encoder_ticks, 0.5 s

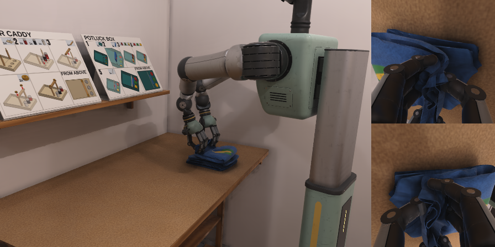R joints 92 18 -128 65 -68 33 -56, 540 -206 878, -35 4 -94, -92 -22 33, 4, tips 0 -8 142, 23 1 143, 0 13 148, -23 6 145. L joints 84 -9 -116 49 -66 33 -19, 521 -83 878, -32 -18 -93, 93 13 -34, 4, tips 0 9 142, 23 -3 144, 0 -13 148, -23 -4 145. Torso joints 811. Base. Camera -416 1183 1363, 62 -76 -22, -77 -64 4
3089,2258,592,2790,1272,2423,1410,4,0,-8,142,23,1,143,0,13,148,-23,6,145,3003,1947,728,2602,1296,2420,1830,4,0,9,142,23,-3,144,0,-13,148,-23,-4,145,811,0,0,2048

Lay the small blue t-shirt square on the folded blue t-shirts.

3100,2315,627,2869,1314,2342,1454,11,0,-16,145,23,14,147,0,14,147,-23,15,147,3014,1982,758,2689,1313,2315,1881,10,0,16,145,23,-15,147,0,-14,147,-23,-15,147,810,0,0,2048
